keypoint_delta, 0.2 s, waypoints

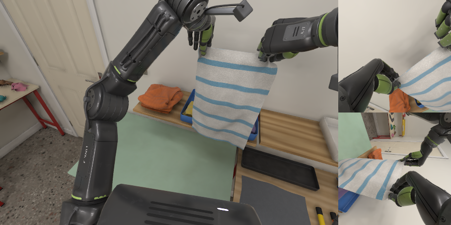R 276 186 437, 29 64 71, -93 1 38, 0, tips 19 39 124, 21 56 126, 4 49 126, -12 47 121, -27 49 109. L 108 190 509, 13 94 32, -36 34 -87, 0, tips 17 -37 125, 25 -51 126, 4 -51 127, -12 -47 121, -28 -50 110. Base. Camera 923, 0 67 75, 100 0 0

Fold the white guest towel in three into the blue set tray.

R500500500t498521491i498486495m500493496r500500500l499500500 L500500500t500475490i495515493m500508496r500500500l500500500 B500500500
